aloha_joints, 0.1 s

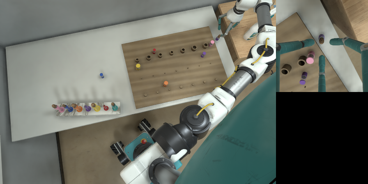R joints 75 91 -92 44 -76 77 -54, 305 -833 94, 0 1 -100, -100 -8 0, 39, tips 0 -26 199, 23 13 200, -23 13 199. Torso joints 382. Base. Camera 91 1 1212, 20 -16 -97, -62 -79 0
[1.305, 1.590, -1.613, 0.762, -1.326, 1.349, -0.935, 0.22, 0.000, -0.026, 0.199, 0.023, 0.013, 0.200, -0.023, 0.013, 0.199, 0.382, 0.000, 0.000, 0.000]

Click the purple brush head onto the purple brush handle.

[1.269, 1.584, -1.641, 0.763, -1.276, 1.300, -0.941, 0.22, 0.000, -0.026, 0.199, 0.023, 0.013, 0.200, -0.023, 0.013, 0.199, 0.382, 0.000, 0.000, 0.000]
